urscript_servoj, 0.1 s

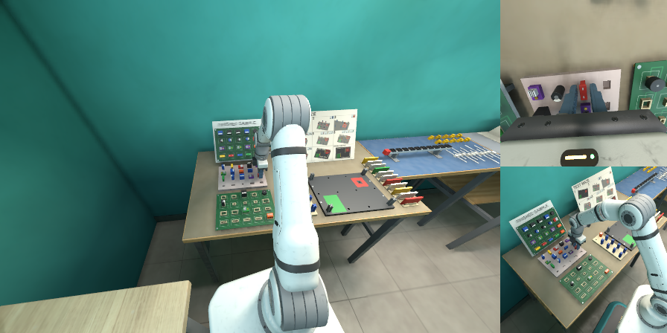R joints 12 37 98 0 44 88, 608 -113 835, 0 0 -100, -98 18 0, 22. Torso joints 431. Camera 4 126 1470, 71 -21 -67, -29 -96 0
servoj([0.2045, 0.6532, 1.7124, 0.0066, 0.7737, 1.5426])
rq_move(205)
set_torso([0.431])

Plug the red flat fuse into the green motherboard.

servoj([0.2045, 0.6538, 1.7111, 0.0066, 0.7751, 1.5427])
rq_move(255)
